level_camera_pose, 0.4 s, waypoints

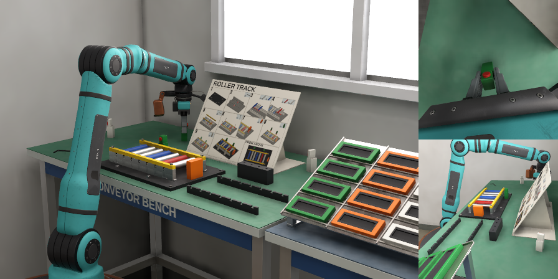R -106 639 2608, 0 100 -1, 5 -1 -100, 25. Base. Camera 1508, 0 25 97, 100 1 0
R473660902500600499505499400025 B500500500

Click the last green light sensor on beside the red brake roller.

R463650887500600500475500403000
